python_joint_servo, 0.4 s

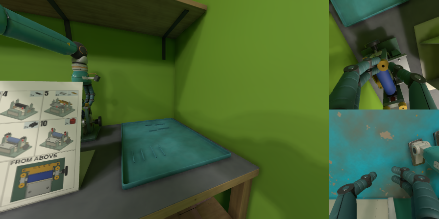R joints -1 34 -76 53 -31 -19 37, -83 -336 347, 0 0 -100, 34 94 0, 33, tips 0 -26 146, 12 24 147, -12 24 147. L joints 119 125 -115 76 -76 85 -165, 262 718 975, 0 0 -100, -72 -70 -1, 15, tips 0 16 145, 12 -16 147, -12 -15 146. Torso joints 449. Base. Head 46 11. Camera 170 67 1046, 68 70 -19, 72 -70 0
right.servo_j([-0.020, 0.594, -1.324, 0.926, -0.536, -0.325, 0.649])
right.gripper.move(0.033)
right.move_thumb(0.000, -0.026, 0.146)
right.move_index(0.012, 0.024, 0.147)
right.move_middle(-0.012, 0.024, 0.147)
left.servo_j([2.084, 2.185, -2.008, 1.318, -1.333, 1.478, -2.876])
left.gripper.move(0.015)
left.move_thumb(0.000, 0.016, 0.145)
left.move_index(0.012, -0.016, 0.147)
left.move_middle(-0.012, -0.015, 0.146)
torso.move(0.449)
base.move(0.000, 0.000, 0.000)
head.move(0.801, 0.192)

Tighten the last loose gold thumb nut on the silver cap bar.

left.gripper.move(0.027)
left.move_thumb(0.000, 0.023, 0.145)
left.move_index(0.012, -0.023, 0.147)
left.move_middle(-0.012, -0.023, 0.146)
head.move(0.801, 0.191)
